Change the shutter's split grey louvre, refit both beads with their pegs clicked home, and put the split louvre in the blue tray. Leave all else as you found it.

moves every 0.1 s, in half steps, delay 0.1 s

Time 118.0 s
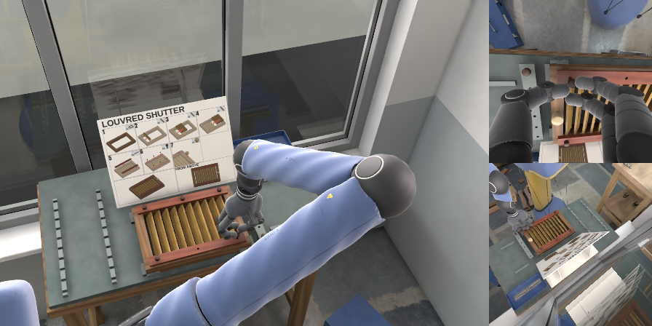C548 R505825474487599496406487469000t500487659i515516661m485501658e570678401

R500504498
hold
hold
hold
Rt500508495i500489494m500498498
R498500500t500512494i500486493m500495497
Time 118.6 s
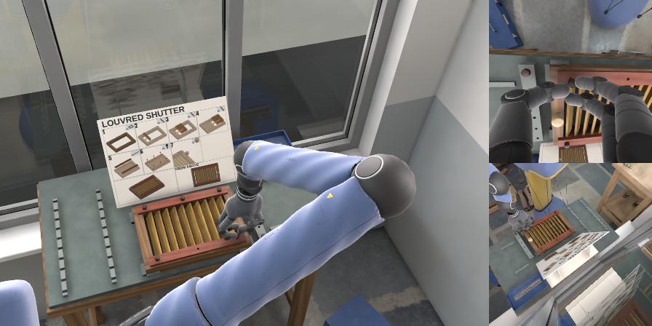C548 R506825474487599496406487469000t500487659i515516661m485501658e570679401

R500502500t500512493
R500504498i500485492m500495497
R500506498i500484491m500495497
R499508498t500512492
R499510498
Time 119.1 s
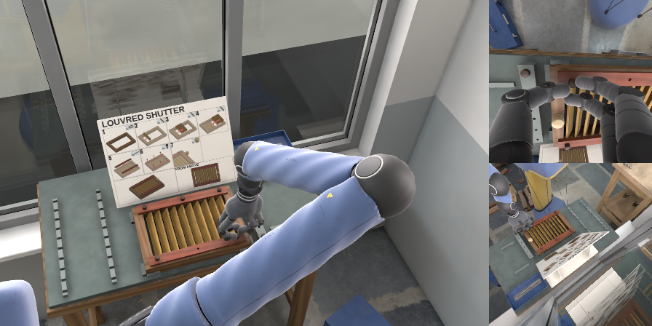C548 R506827474487599496406487469000t500488659i515517661m485500657e570680402

R499512498
R499512498
R499508498
hold
hold
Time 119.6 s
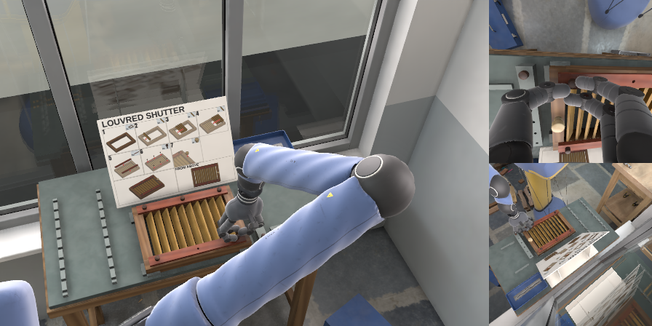C548 R506829474487599495406487469000t500488659i515517661m485500657e570681403

hold
R498502500
R498504500
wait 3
R499500498t500509495i500487494m500497498
R499498498t500503498i500495498m500499499
Rt500499500i500501500m500501500
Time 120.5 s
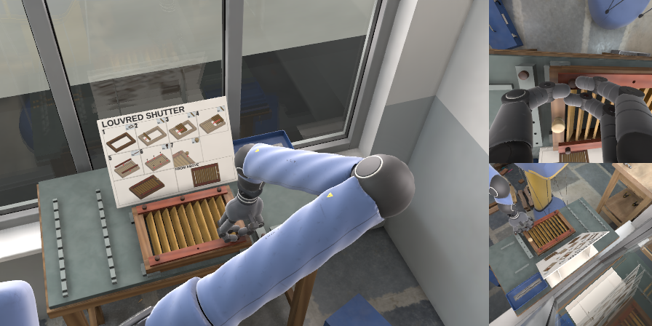C548 R506829474487599495406487469000t500488659i515517661m485500657e570681403

R498496500t500498500i500502500m500502500
R498480500t500496500i500504500m500503500
R504464499t500495500i500505500m500504500
R532462504t500488501i500511500m500519502
R561474510i500508500m500520502
R581486515500500502500t500493500i500503499m500517502
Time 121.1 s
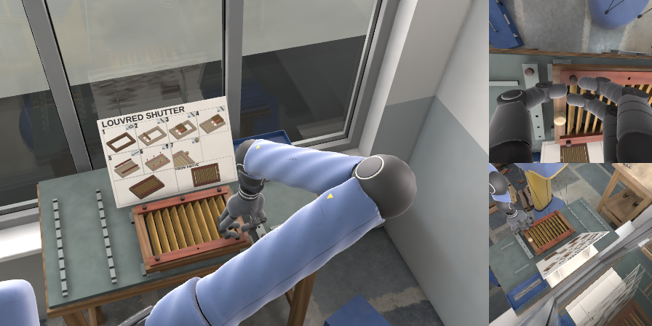C548 R510823476488599496406487469018t500478659i515525661m485512658e570676398

R582498517i500498499
R563514513t500499499
R535526506i500498500
R512532501
R502528499
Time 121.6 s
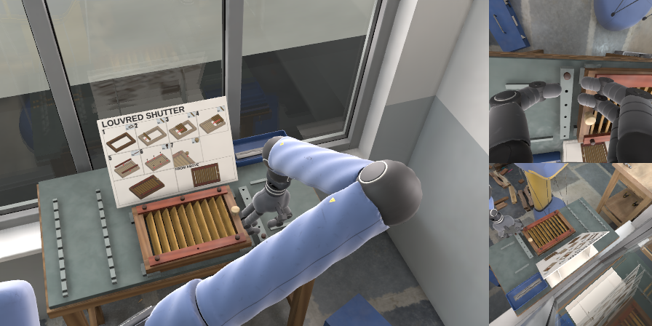C548 R526827479486599495406485469028t500474658i515525660m485524660e571678397

R499516498
R499504498
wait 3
R499498498
hold
hold
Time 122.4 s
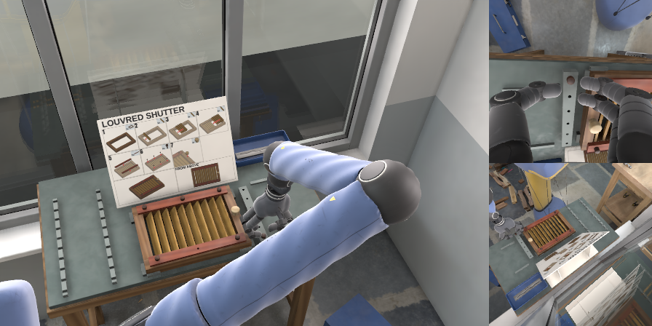C548 R526830479487599495406486469028t500474658i515525660m485524660e571679398

hold
R499508498t500505500i500495500m500495500
R499518498
R498516500500498500500i500495500m500495500
R500508500t500503500i500495500m500495500
Rt500503500i500495500m500495500
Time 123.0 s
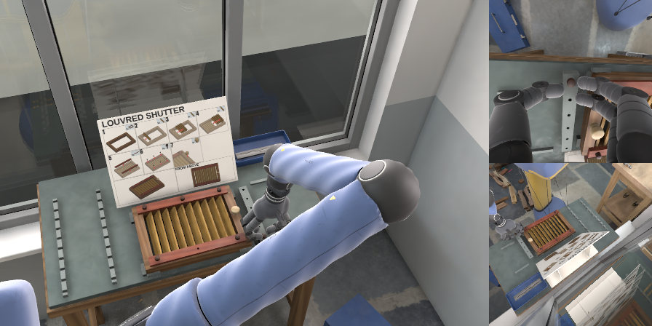C548 R526834479487599495406486468017t500479659i515519660m485518660e572681400

Rt500503500i500495500m500495500
Rt500504500i500495500m500495500
R500498498t500504500i500499500m500495500
Rt500504500m500495500
Rt500504500i500500499m500495500
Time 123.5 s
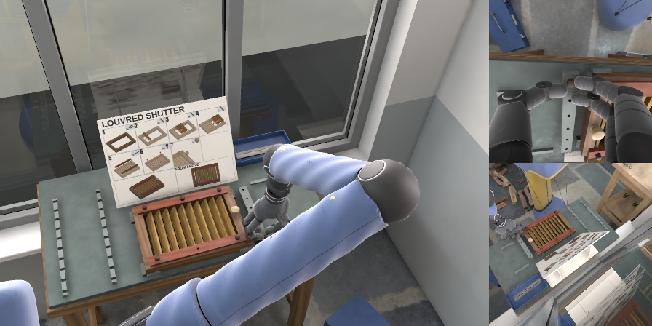C548 R526834479487599495406486468007t500484659i515516661m485511660e572681400

Rt500504500m500496500
Rt500504500
Rt500500499i500498499m500499500
Rt500502498i500496498m500498499
Rt500504496i500494497m500497498
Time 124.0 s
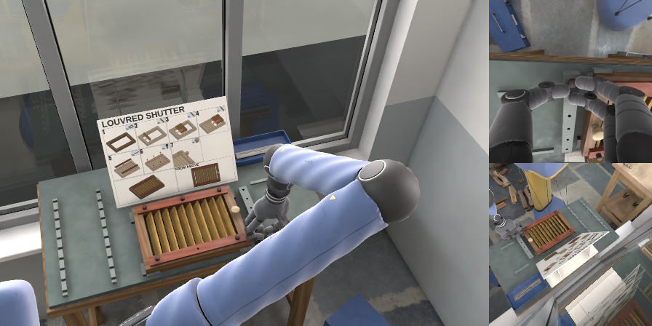C548 R526834479487599495406486468003t500487659i515517660m485507660e572681400

Rt500505497
Ri500494498
R499494498t500502499i500496499m500500501
R499490498m500501501
R499484498
